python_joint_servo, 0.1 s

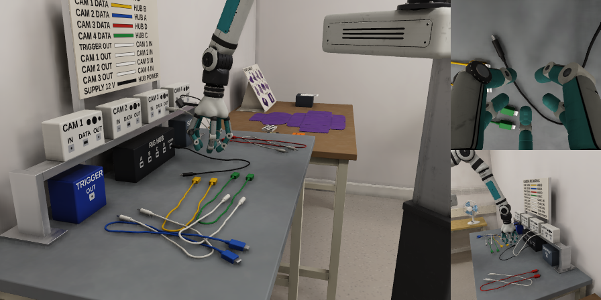R joints -35 61 95 19 21 107, 495 337 78, -1 13 -99, 0 -99 -13, 49, tips 0 -33 146, 31 -10 146, 19 26 146, -19 26 146, -31 -10 146. Torso joints 930. Base. Camera -516 817 401, 85 -45 -29, -47 -88 0
arm.servo_j([-0.605, 1.071, 1.651, 0.327, 0.363, 1.870])
arm.gripper.move(0.049)
arm.move_thumb(0.000, -0.033, 0.146)
arm.move_index(0.031, -0.010, 0.146)
arm.move_middle(0.019, 0.026, 0.146)
arm.move_ring(-0.019, 0.026, 0.146)
arm.move_little(-0.031, -0.010, 0.146)
torso.move(0.930)
base.move(0.000, 0.000, 0.000)

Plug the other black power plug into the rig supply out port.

arm.servo_j([-0.667, 1.078, 1.601, 0.223, 0.392, 2.153])
